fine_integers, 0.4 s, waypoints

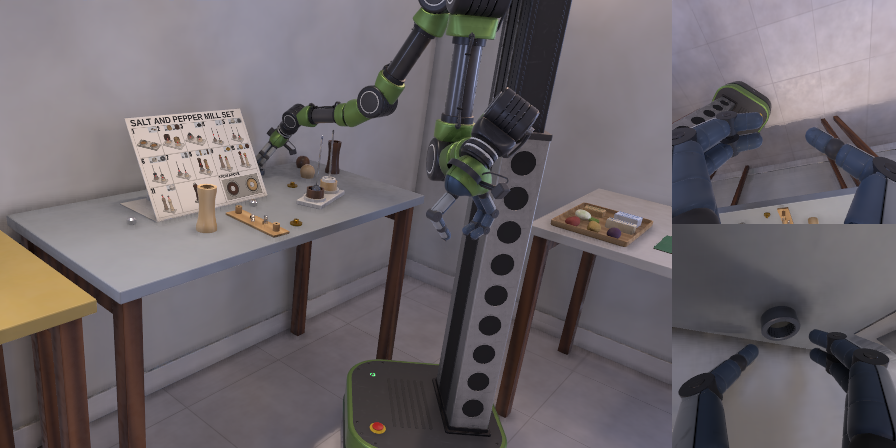R 619 -565 45, 58 9 -81, 2 99 13, 56, tips 0 -37 146, 12 35 147, -12 36 147. L 120 552 233, 0 0 -100, 87 50 0, 42, tips 0 30 129, 12 -29 131, -12 -29 131. Base. Camera 371 1540 605, -3 -94 -35, -100 -1 9
61923,-56497,4471,771,25197,1508,5595,0,-3728,14559,1151,3543,14709,-1151,3610,14685,11981,55194,23304,15747,27173,-39,4158,0,3006,12935,1151,-2868,13079,-1152,-2858,13069,0,0,0

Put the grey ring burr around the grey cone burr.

62013,-56355,2444,668,25206,1592,5640,0,-3752,14562,1152,3572,14712,-1152,3642,14689,11899,55174,23323,15747,27170,-46,4168,0,3010,12929,1152,-2852,13079,-1151,-2827,13066,-13,-32,5
